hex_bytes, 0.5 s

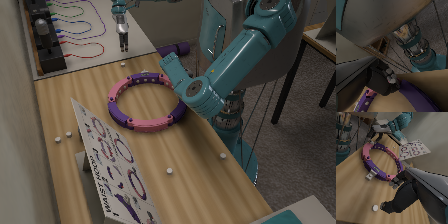R -192 770 1215, 0 100 1, 10 1 -100, 53, tips 15 13 125, 21 80 125, 4 81 126. L 70 839 975, -5 100 1, -50 -1 -87, 14, tips 16 -32 124, 21 -60 125, 5 -62 125. Base. Camera 897, 0 70 71, 100 0 0

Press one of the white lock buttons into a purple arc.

8008008008008008007458008008008008008008008008007F580482B800800800EC88028868227F87C28137F97CE816800800800
